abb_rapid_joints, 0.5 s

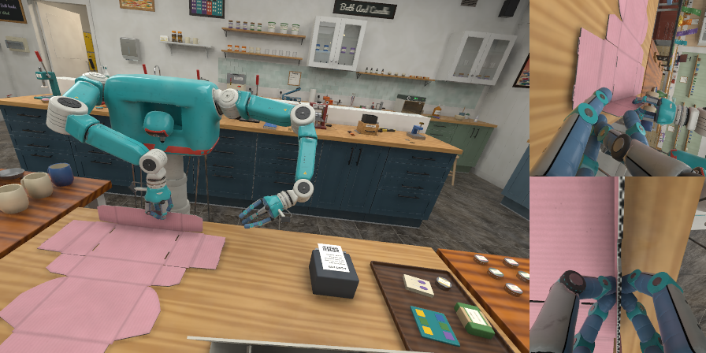R joints 86 3 -97 77 -94 65 139, 357 86 867, 0 2 -100, -69 73 1, 2, tips 0 -8 119, 8 0 119, 0 8 119, -9 0 119. L joints 45 84 -88 84 7 53 -84, 419 401 928, 33 -84 -42, 77 -2 64, 0, tips 0 -21 113, 17 0 130, 0 -26 132, -18 0 131. Torso joints 517. Base. Camera 1075 429 1387, -91 2 -41, -2 100 9
T_ROB_R: MoveAbsJ [86.3,3.0,-96.8,77.2,-93.6,64.9,139.0], vmax, fine, tool0;
T_ROB_R: g_MoveTo 2.3;
T_ROB_R: Set_thumb [0.0,-7.9,118.7];
T_ROB_R: Set_index [8.0,0.0,118.6];
T_ROB_R: Set_middle [0.0,7.8,118.6];
T_ROB_R: Set_ring [-9.2,0.0,119.3];
T_ROB_L: MoveAbsJ [44.9,84.4,-87.7,83.8,7.4,53.1,-84.4], vmax, fine, tool0;
T_ROB_L: g_MoveTo 0.0;
T_ROB_L: Set_thumb [0.0,-20.9,112.7];
T_ROB_L: Set_index [17.3,0.0,130.2];
T_ROB_L: Set_middle [0.0,-26.0,131.6];
T_ROB_L: Set_ring [-17.8,0.0,130.7];
Set_torso [516.9];
Set_base [0.0,0.0,0.0];

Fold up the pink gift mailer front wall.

T_ROB_R: MoveAbsJ [87.7,8.5,-94.4,85.0,-94.2,62.7,138.0], vmax, fine, tool0;
T_ROB_R: g_MoveTo 0.0;
T_ROB_R: Set_thumb [0.0,2.5,111.5];
T_ROB_R: Set_index [-11.7,0.0,104.1];
T_ROB_R: Set_middle [0.0,-11.1,104.1];
T_ROB_R: Set_ring [12.7,0.0,103.1];
T_ROB_L: g_MoveTo 0.1;
T_ROB_L: Set_thumb [0.0,-25.4,108.9];
T_ROB_L: Set_index [16.8,0.0,129.9];
T_ROB_L: Set_middle [0.0,-21.0,130.8];
T_ROB_L: Set_ring [-17.2,0.0,130.8];
Set_base [-0.1,0.0,0.0];
